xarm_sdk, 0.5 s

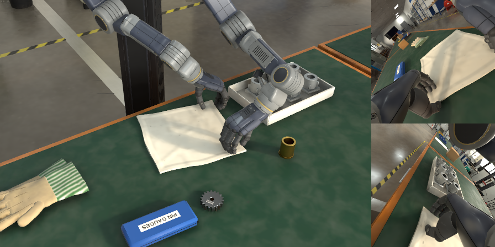R 256 349 17, 2 4 -100, -52 86 3, 32, tips 15 24 124, 21 71 125, 4 70 125, -12 71 122, -28 73 109. L 429 452 16, 3 -5 -100, -52 85 -5, 32, tips 15 -24 124, 21 -71 125, 4 -70 125, -12 -71 122, -28 -73 109. Camera 1316 491 797, -76 -16 -63, -21 98 0
right.set_servo_cartesian([255.7, 349.4, 16.6, 178.5, 2.3, -149.0])
right.set_gripper_position(280)
right.move_thumb(15.3, 23.6, 124.2)
right.move_index(21.0, 70.5, 125.5)
right.move_middle(4.0, 69.9, 125.4)
right.move_ring(-12.4, 71.1, 121.7)
right.move_little(-27.6, 72.9, 109.1)
left.set_servo_cartesian([429.5, 452.5, 15.9, -176.9, -0.1, -148.9])
left.set_gripper_position(280)
left.move_thumb(15.1, -23.8, 124.2)
left.move_index(20.9, -70.6, 125.5)
left.move_middle(4.1, -70.1, 125.1)
left.move_ring(-12.4, -70.7, 121.7)
left.move_little(-27.6, -72.7, 109.4)

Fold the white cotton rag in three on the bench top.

right.set_servo_cartesian([258.1, 344.7, 12.8, 178.5, 2.1, -148.9])
right.set_gripper_position(137)
right.move_thumb(15.0, 29.1, 124.3)
right.move_index(21.0, 58.9, 125.6)
right.move_middle(4.1, 59.9, 125.4)
right.move_ring(-12.4, 60.8, 121.8)
right.move_little(-27.8, 62.8, 109.1)
left.set_servo_cartesian([432.1, 447.4, 13.0, -176.9, -0.2, -148.9])
left.set_gripper_position(141)
left.move_thumb(15.0, -30.2, 124.3)
left.move_index(20.9, -59.5, 125.6)
left.move_middle(4.1, -60.3, 125.1)
left.move_ring(-12.4, -60.6, 121.7)
left.move_little(-27.7, -62.4, 109.4)
